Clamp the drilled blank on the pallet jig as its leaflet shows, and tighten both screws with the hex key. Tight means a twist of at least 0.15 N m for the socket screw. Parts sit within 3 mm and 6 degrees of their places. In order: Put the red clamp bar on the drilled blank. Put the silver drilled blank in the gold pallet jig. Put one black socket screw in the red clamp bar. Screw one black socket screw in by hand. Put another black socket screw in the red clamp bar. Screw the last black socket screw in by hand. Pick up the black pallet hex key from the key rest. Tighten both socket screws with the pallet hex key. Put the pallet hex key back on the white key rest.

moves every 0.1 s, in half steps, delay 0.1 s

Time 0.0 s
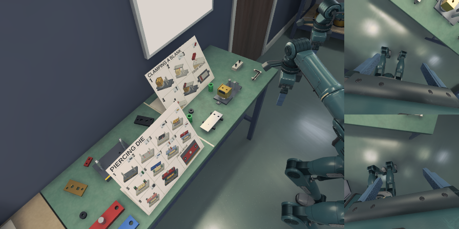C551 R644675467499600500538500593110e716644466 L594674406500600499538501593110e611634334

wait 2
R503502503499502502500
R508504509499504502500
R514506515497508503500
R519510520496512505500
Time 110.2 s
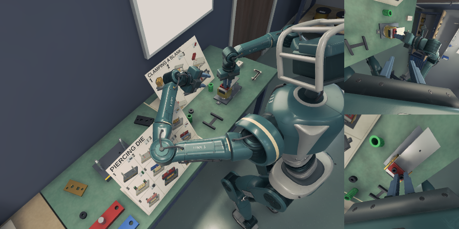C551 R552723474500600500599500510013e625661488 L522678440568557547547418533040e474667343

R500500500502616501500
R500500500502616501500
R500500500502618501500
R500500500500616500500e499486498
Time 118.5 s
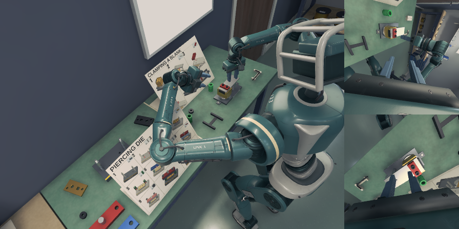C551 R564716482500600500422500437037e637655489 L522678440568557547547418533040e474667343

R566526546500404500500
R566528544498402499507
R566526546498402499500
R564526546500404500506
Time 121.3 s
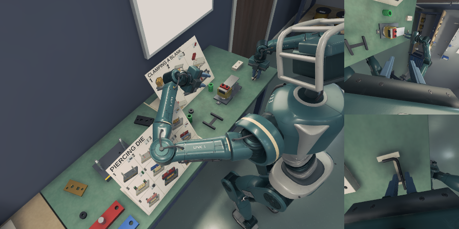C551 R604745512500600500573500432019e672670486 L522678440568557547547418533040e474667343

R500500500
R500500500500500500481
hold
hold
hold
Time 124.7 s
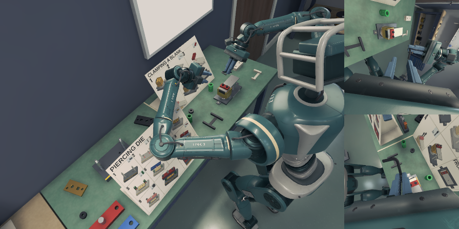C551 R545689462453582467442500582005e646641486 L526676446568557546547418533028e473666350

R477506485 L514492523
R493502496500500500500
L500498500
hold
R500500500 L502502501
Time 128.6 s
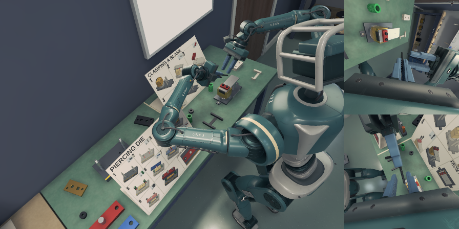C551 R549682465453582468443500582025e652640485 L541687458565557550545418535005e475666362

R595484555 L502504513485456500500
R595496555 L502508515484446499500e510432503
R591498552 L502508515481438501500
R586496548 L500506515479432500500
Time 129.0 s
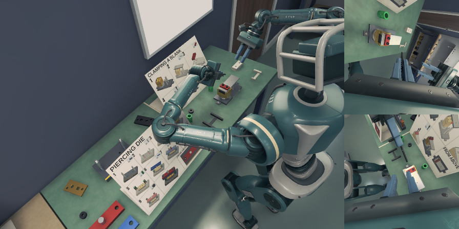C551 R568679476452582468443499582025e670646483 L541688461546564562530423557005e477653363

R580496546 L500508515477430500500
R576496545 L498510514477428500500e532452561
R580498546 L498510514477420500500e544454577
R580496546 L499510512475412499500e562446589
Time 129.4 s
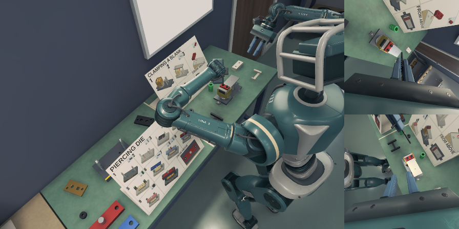C551 R585678485453582468443499582025e682651479 L541690464512575566496434575005e484642375

R564498537 L501508511473410500500e577444593
R543498525 L502510509473410499500e585454594
R519500512 L503510505473410499500e588468586
L505510504477410493500e582484576
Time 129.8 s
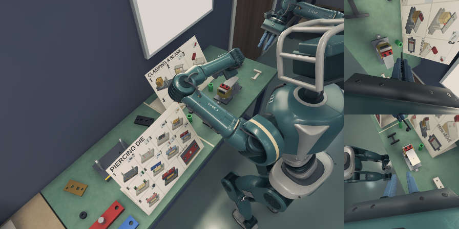C551 R598677492453582468443499582025e687653476 L541692466475585545448448568005e501632394

L511508505488410484500
L514510508500410477500
L516510509506410473500
L518510511508410473500
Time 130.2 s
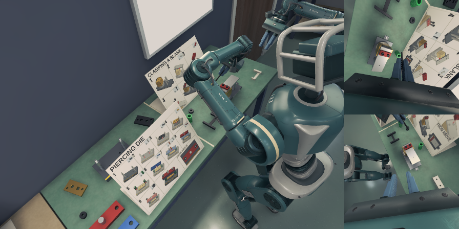C551 R598677492453582468443500582025e687653477 L544694467465592518411462524005e511633404

L517508513508410473500
L519510512508412473500
L519510512508412473500
L519508514508416473500
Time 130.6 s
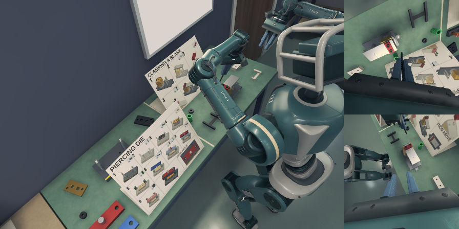C551 R598677492453582468443500582025e687653477 L547696469478597503410480462005e514637408

L519506514505422474500
L515506513504430478500e499504502
L514504510505444483500
L510502509504456487500
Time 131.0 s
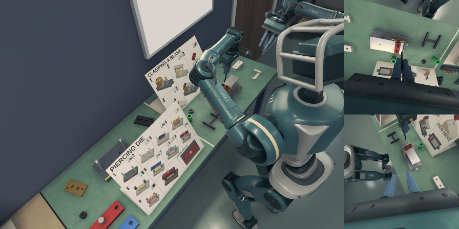C551 R598677492453582468443500582025e687653477 L551697472494600499441495419005e514639409

L507504506503468490500
L505504504502478494500
hold
L500500500501496498500
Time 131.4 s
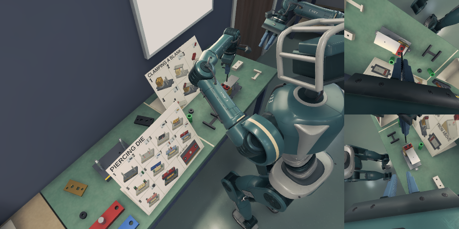C551 R598677492453582468443500582025e687653477 L553698473500600500459500409005e513639409

hold
L500500500500500500500
L502504501
L502520499503502505500
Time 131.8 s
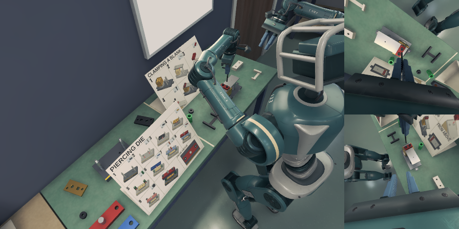C551 R598677492453582468443500582025e687653477 L553698473500600500460500408005e513639409

L502534499504500509500
L505540497504500509500
L504532499502500507500
L502518499
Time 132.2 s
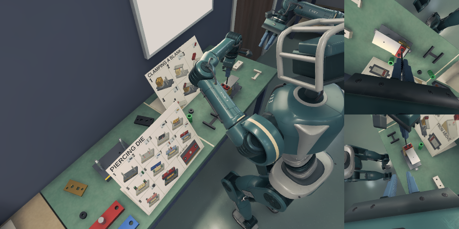C551 R598677492453582468443500582025e687653477 L553705473495600502460500409005e514641410

hold
hold
L500500500
L500502500
hold
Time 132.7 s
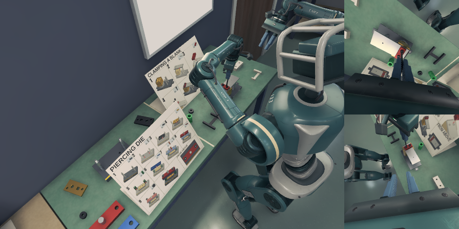C551 R598677492453582468443500582025e687653477 L554706473494600503460500408005e514641410

L500504500499512502500
L500504500499526502500
L500504500498536501500
L500506500498538501500
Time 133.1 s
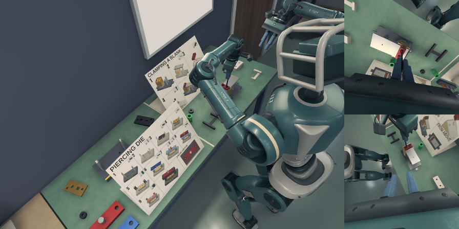C551 R598677492453582468443500582025e687653477 L554706473494600503443499418005e513642410

L502504501498538501500
L502504499498540501500
L502504499496540501500
L502504499496538501500
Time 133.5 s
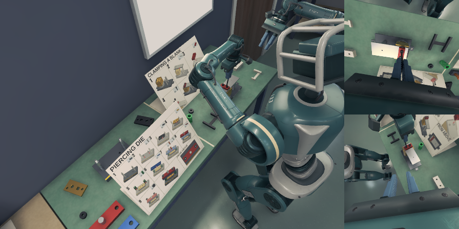C551 R598677492453582468443500582025e687653477 L554706473494600503425497434005e513643410

L502504501496538501500
L502504501498540501500
L502504501498540501500
L502504501498540501500
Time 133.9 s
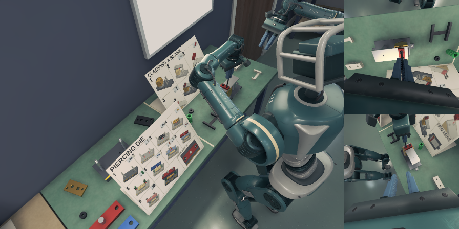C551 R598677492453582468443500582025e687653477 L554706473493600503408495460005e513644411

L502504501496538501500
L502504501498538501500
L502504501498538501500
L500504500498540501500
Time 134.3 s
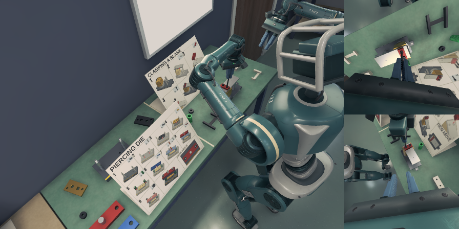C551 R598677492453582468443500582025e687653477 L555707473493600502402493483005e513645411

L500502500498540501500
L500502500498540501500
L502502501498538501500
L500504500496538501500
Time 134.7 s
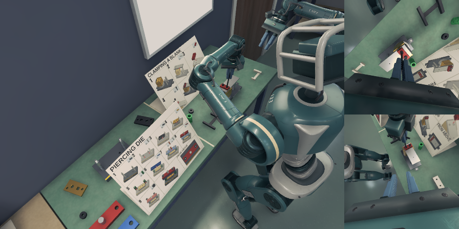C551 R598677492453582468443500582025e687653477 L555707473492600503401492512005e513646412

L500504500496538501500
L500500500502490501500
hold
hold
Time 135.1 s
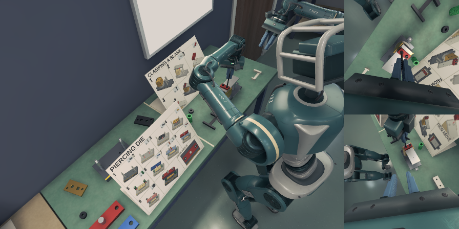C551 R598677492453582468443500582025e687653477 L555707473492600503401492514005e513647412

hold
hold
L498500501499500498500
L496504501497500495500
L495506503496504493500
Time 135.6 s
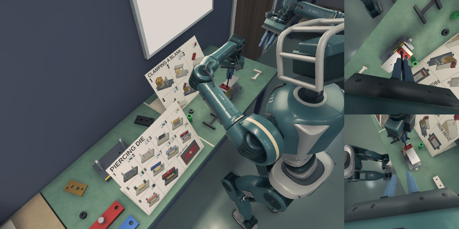C551 R598677492453582468443500582025e687653477 L555707473494600502401494514005e512647412

L495508503496510493500
L495508503495516494500
L496510501497520495500
L498510501499522496500
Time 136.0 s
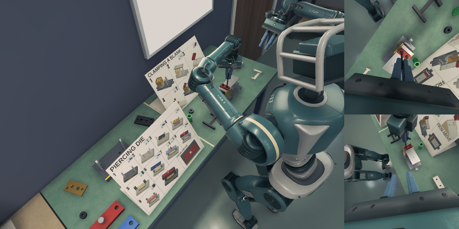C551 R598677492453582468443499582025e687653477 L554708473499600499403499524005e511649412

L498508501499522498500
L500508500500518500500
hold
hold
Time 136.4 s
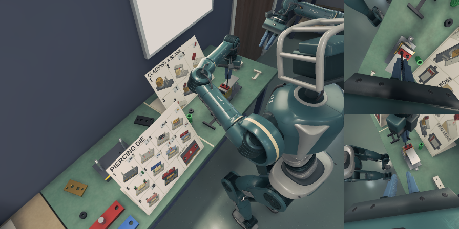C551 R598677492453582468443500582025e687653477 L554708473500600499406500534005e511650412

L500504500500494500500
L498506501499488502500
L498506501499486502500
L498504499499486502500
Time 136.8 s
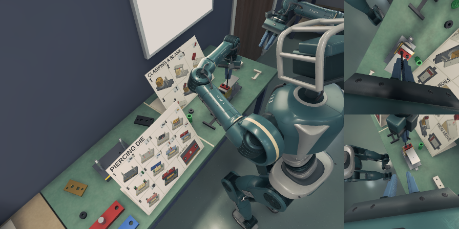C551 R598677492453582468443500582025e687653477 L554708473500600499404500528005e511650412

L498490499
L498476499500492500500
L496472501500482500500
L495482503500470500500
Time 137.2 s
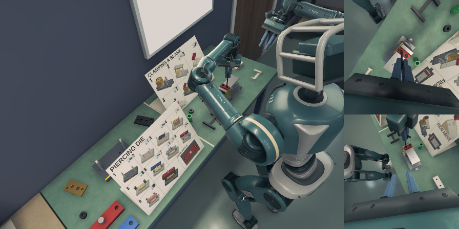C551 R598677492453582468443500582025e687653477 L553703473500600499401500516005e511648411

L494492505500456500500
L494494505502442501500
L492492506501428502500
L490490507500418500500
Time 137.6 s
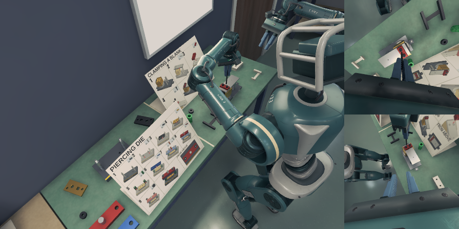C551 R598677492453582468443500582025e687653477 L552702474500600499402499479005e512646411

L490490507500408500500
L488490507500406500500
L488488507502410501500
L490490507502418501500
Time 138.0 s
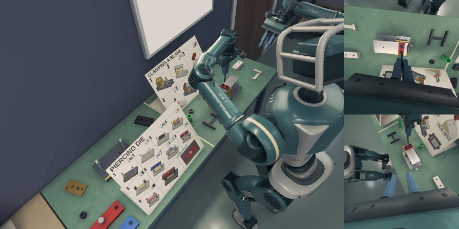C551 R598677492453582468443500582025e687653477 L549700476500600500435500424005e513643410

L492492506500432500500
L494494505500444500500
L495496503500460500500
L497496503500472500500
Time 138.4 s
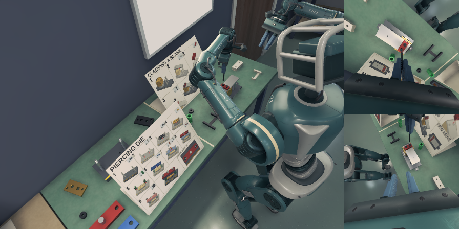C551 R598677492453582468443500582025e687653477 L548699477500600500474500403005e513641410

L498498501500486500500
hold
hold
L500500500500500500500
L502502501
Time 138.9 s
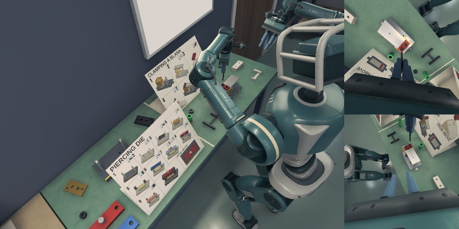C551 R598677492453582468443500582025e687653477 L548699477500600500478500402005e514641410

L502516499501500504500
L504530499502498509500
L504536499503498511500
L504534501504500509500
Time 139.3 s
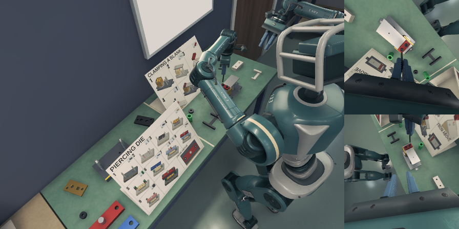C551 R598677492453582468443500582025e687653477 L548704477495600501479500402005e515642411

L500520500
L500508500499500502500
hold
hold
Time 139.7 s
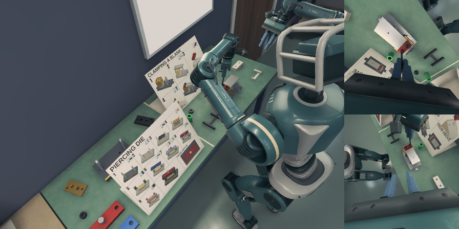C551 R598677492453582468443500582025e687653477 L549706477492600501479500402005e515643411

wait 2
L500502500500502500500
L500504500500516500500
L500504500498530501500
L499504502496536501500
